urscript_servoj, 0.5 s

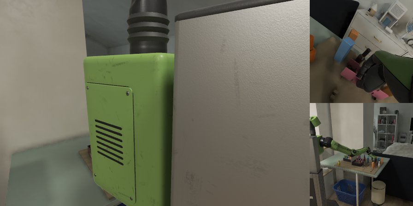R joints 36 47 47 -84 76, 452 -677 865, -2 0 -100, -27 -96 0, 0, tips 15 39 124, 23 53 125, 6 53 125, -10 40 63. Torso joints 701. Base. Camera -127 218 1310, 59 -78 -22, -80 -60 0
servoj([0.6223, 0.8123, 0.8190, -1.4712, 1.3340])
rq_move(255)
set_thumb([0.015, 0.039, 0.124])
set_index([0.023, 0.053, 0.125])
set_middle([0.006, 0.053, 0.125])
set_ring([-0.010, 0.040, 0.063])
set_torso([0.701])
set_base([0.000, 0.000, 0.0000])

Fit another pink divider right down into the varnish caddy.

servoj([0.6256, 0.8133, 0.8180, -1.4725, 1.3318])
set_thumb([0.016, 0.049, 0.121])
set_index([0.022, 0.049, 0.123])
set_middle([0.006, 0.049, 0.123])
set_ring([-0.010, 0.041, 0.057])
set_torso([0.751])
set_base([0.000, 0.000, -0.0003])
